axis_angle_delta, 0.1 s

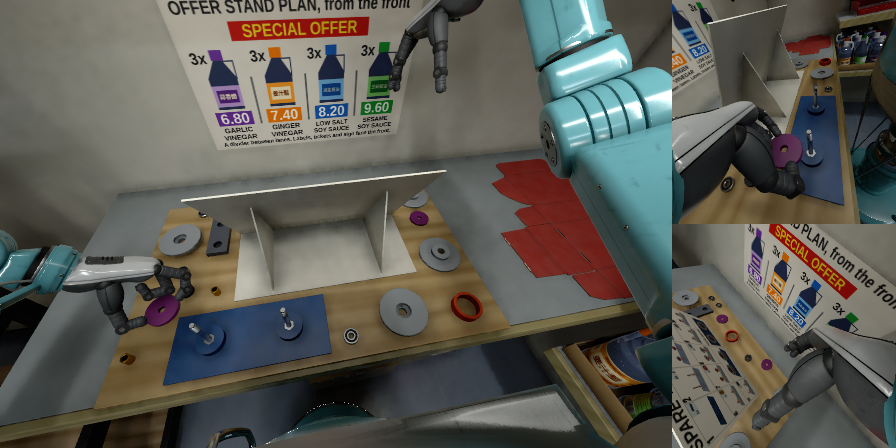R 579 -232 361, -33 15 -93, 90 34 -26, 96, tips 15 -12 123, 21 106 124, 4 106 125. L 333 245 119, -39 -23 -89, -59 81 5, 29, tips 17 -17 108, 16 -77 107, 6 -45 63. Base. Camera 130 -13 525, 65 -11 -75, -16 -99 0

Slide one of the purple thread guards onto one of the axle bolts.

right position: 0.0 0.0 0.0; thumb: 0.0 0.0 0.0
left position: -2.0 -3.3 0.4; rotation: 0.12 -0.02 -0.99 4.0; gripper: 1.4; thumb: 0.0 -0.9 -0.2; index: 0.1 0.9 -0.2; middle: 0.0 0.0 0.0
